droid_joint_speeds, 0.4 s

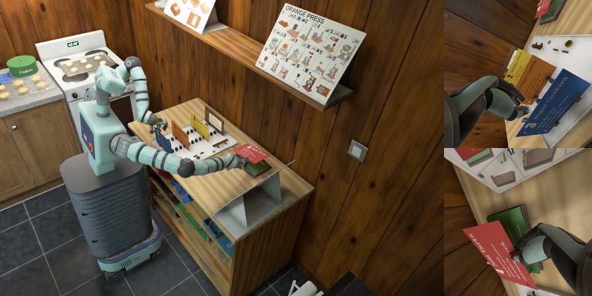R joints 66 72 -75 68 124 -21 144, 696 -416 94, 89 45 -4, 4 -18 -98, 0, tips 13 34 104, 16 43 105, 4 44 105. L joints 144 20 -109 124 112 -90 153, 364 -3 172, 7 30 -95, -100 -3 -8, 10, tips 12 -28 104, 18 -51 105, 3 -51 105. Torso joints 212. Base. Camera -251 -1481 1391, 44 62 -65, 83 -56 3

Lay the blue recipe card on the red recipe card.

[0.00, -0.01, 0.00, -0.01, 0.00, 0.00, 0.00, 1.00, 0.001, 0.001, -0.003, 0.000, 0.000, 0.000, 0.000, 0.000, 0.000, -0.04, -0.06, -0.04, -0.01, -0.06, 0.02, 0.06, 0.87, 0.000, 0.000, 0.000, 0.000, 0.000, 0.000, 0.000, 0.000, 0.000, 0.000, 0.000, 0.000, 0.000]
